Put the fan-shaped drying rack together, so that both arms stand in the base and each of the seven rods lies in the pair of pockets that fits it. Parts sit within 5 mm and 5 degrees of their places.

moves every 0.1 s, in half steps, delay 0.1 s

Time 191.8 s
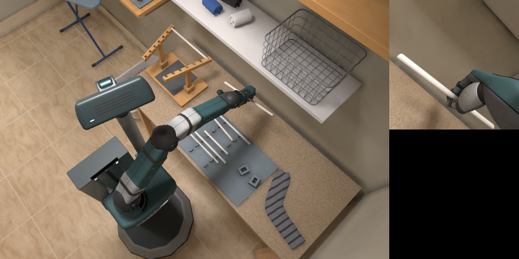C566 R556814430514598512575481563000t515542623i521551625m504550624e465740349

R531502463499506498500
R534500460499506498500
R536498459497506499500
R538498460497506499500
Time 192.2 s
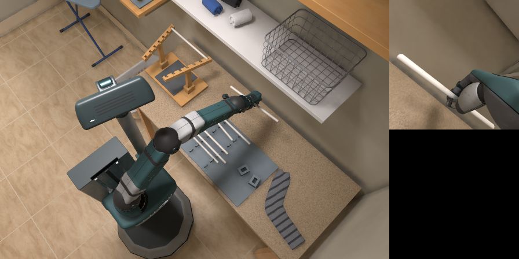C566 R563814423516598511578481560000t515542623i521551625m504550624e467740346

R538502460499508498500
R538502458499508498500
R536500459497506499500
R536498459497506499500
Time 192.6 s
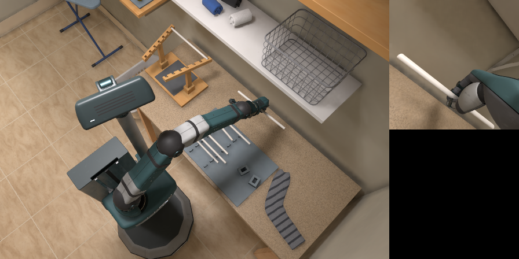C566 R571814414517598509580481556000t515542623i521551625m504550624e470741344

R531498463499506498500
R525500469499506498500
R518500478
R513500484
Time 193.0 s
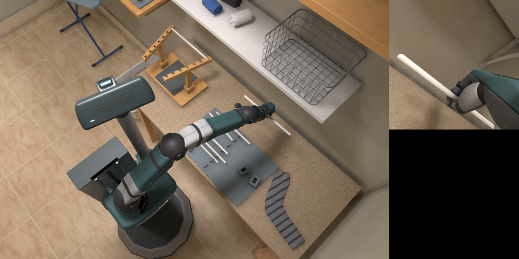C566 R576814407518598507582481554000t515542623i521551625m504550624e473742342

R507500491500502500500
hold
hold
hold
B499500500
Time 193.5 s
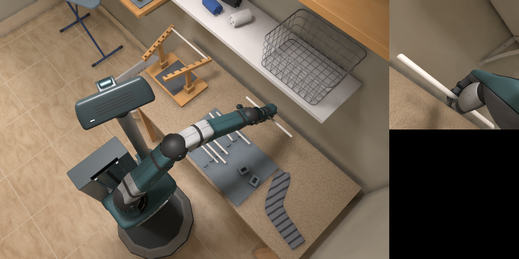C566 R578814406518598507583481553000t515542623i521551625m504550624e473742341

B494500500
B486500500
B478500500
B471500500
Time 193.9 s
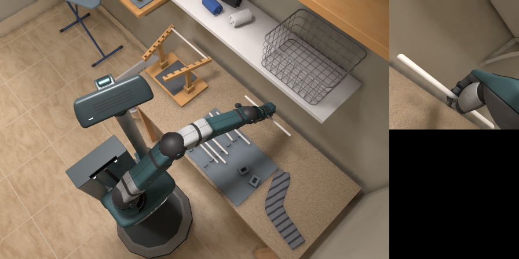C566 R575814409518598507583481553000t515542623i521551625m504550624e472742343

B465500500
B458500499
B452500499
B446500499
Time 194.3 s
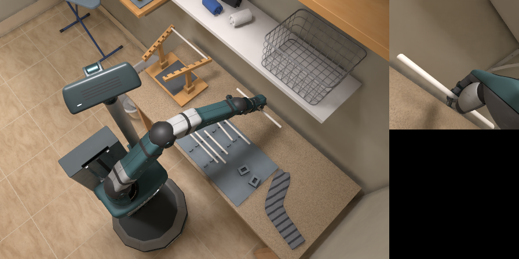C566 R565814420518598507583481553000t515542623i521551625m504550624e462742354

B441500500
B437500499
B434500499
B430500499
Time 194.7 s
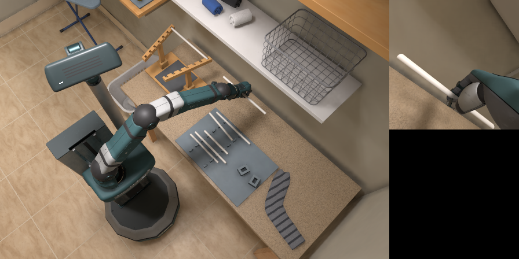C566 R549814439518598507583481552000t515542623i521551625m504550624e446742372

B428500499
B427500499
B426500499
B425500499
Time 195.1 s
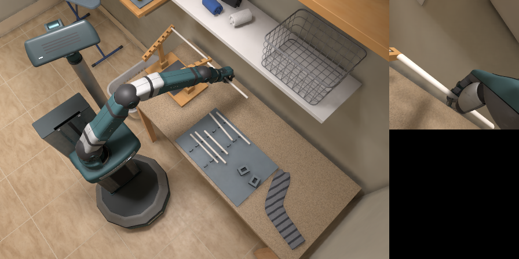C566 R529814462518598507583481552000t515542623i521551625m504550624e427742395

B426500499
B428500500
B431500500
R501500497 B433500499
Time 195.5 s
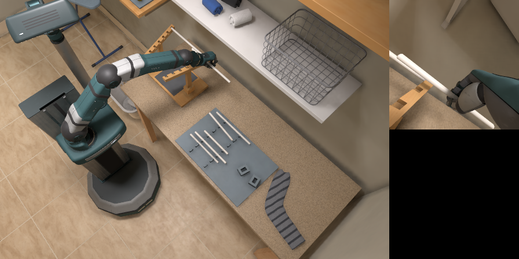C566 R509814485518598507583481552000t515542623i521551625m504550624e406742418

B437500499
B441500499
B446500499
B451500499
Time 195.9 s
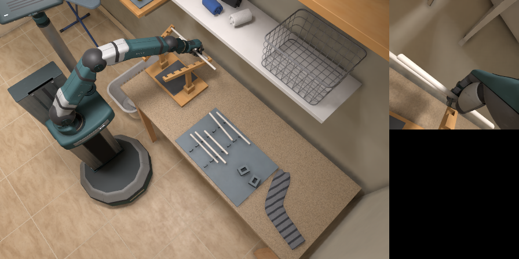C566 R492814504518598507583481552000t515542623i521551625m504550624e389742438

B458500500
B464500500
B471500500
B478500500
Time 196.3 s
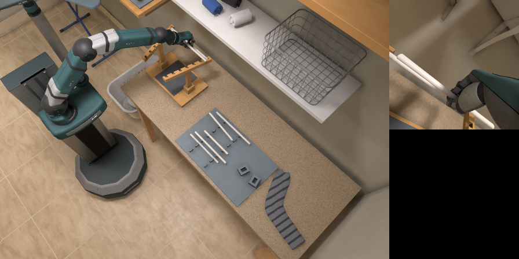C566 R481814517518598507583481552000t515542623i521551625m504550624e377742452

B485500500
B493500500
hold
hold
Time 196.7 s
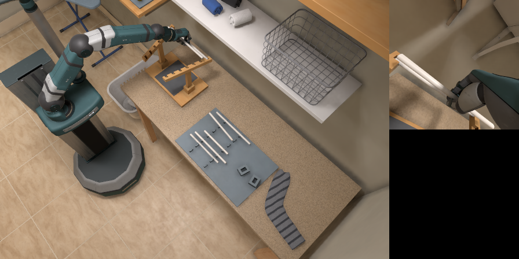C566 R477814521518598507583481552000t515542623i521551625m504550624e372742458

hold
hold
hold
hold
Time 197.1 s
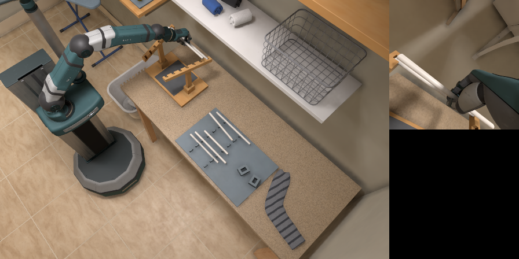C566 R477814521518598507583481552000t515542623i521551625m504550624e372742458

hold
R496502501
R493506503
R489510506
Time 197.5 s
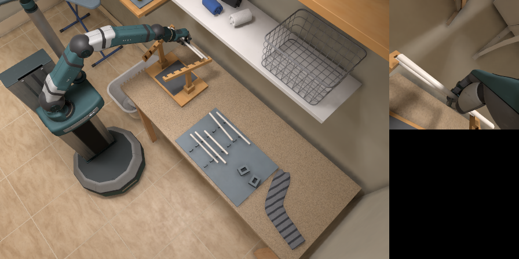C566 R477815521518598507583481552000t515542623i521551625m504550624e372742458

R488514509503500501500
R488518509
R491520505
R495520504
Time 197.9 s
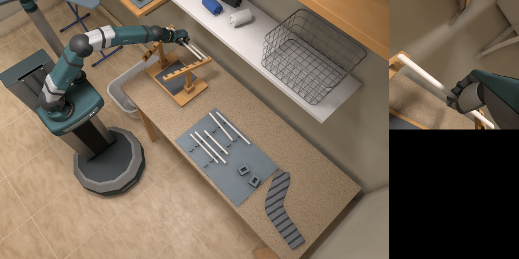C566 R475818523517598508583481552000t515542623i521551625m504550624e372742458

R497520503
R500514500
R500506500
R499502498
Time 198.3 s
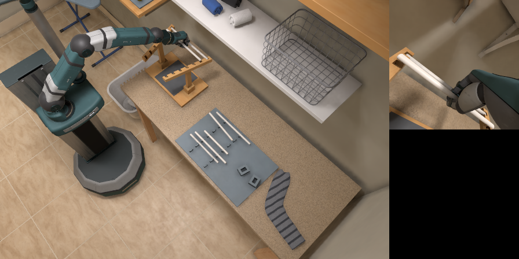C566 R475822523517598508583481552000t515542623i521551625m504550624e373743459

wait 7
R498498501
hold
hold
R500500500
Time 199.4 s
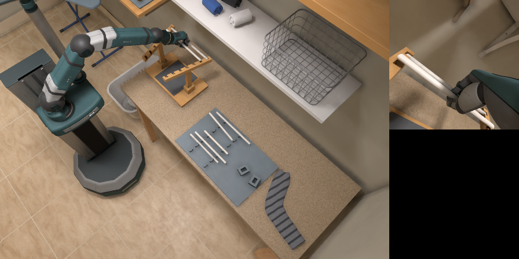C566 R475822524517598508583481552000t515542623i521551625m504550624e373743459

hold
R500502500
R499506498
R499510498499500498500
R499510498
R500510500
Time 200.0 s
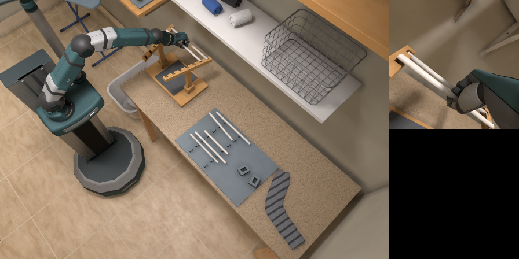C566 R474823523518598508583481552000t515542623i521551625m504550624e373744459

R500510500500500500500
R500512500
R500510500
R500508500
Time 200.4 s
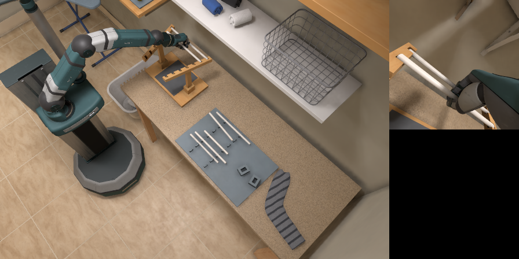C566 R475826523518598508583481552000t515542623i521551625m504550624e373744459

R500504500
hold
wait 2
Rt501504499i500497499m500499500
Rt500499500i500499500m500499500
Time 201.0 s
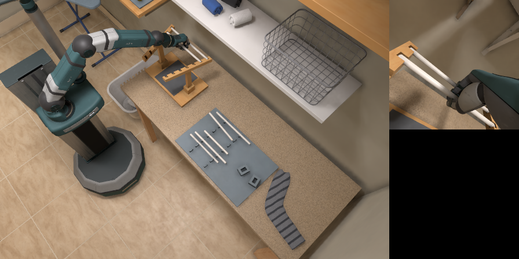C566 R475826523518598508583481552000t515542623i521551625m504550624e374745460

Rt500498500i500502500m500502500
Rt500496500i500504500m500505500
Rt500490500i500512500m500514501
Rt500490501m500513501
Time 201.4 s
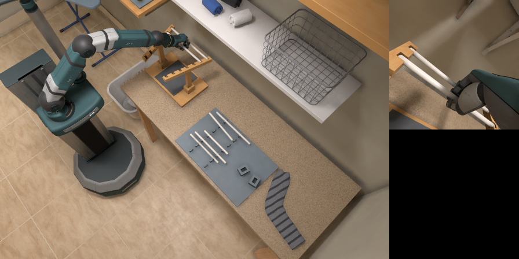C566 R475826523518598508583481552000t514539624i521554625m504553624e374745460

Rt500491501i500509501m500510501
Ri500504500
Ri500502500
Rt501499500m500502500
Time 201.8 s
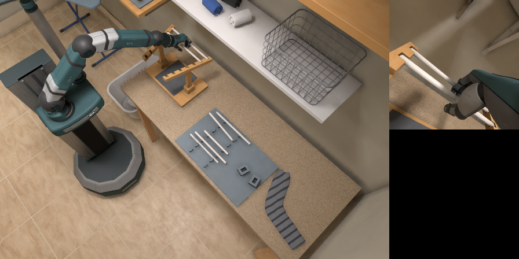C566 R475826523518598508583481552020t514529625i521564625m504564625e374745460

hold
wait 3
R500494500
R500486500
R500476500
